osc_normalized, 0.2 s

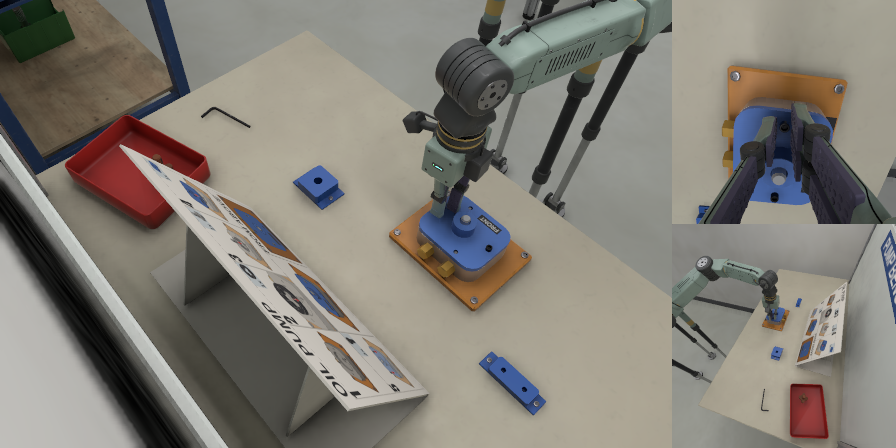R 739 276 76, 0 0 -100, -99 -15 0, 13. Base. Camera 1191 578 766, -36 -45 -82, -78 63 -1

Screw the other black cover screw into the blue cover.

[0.002, 0.002, 0.002, 0.003, 0.000, 0.647, 0.88, 0.000, 0.000, 0.000]
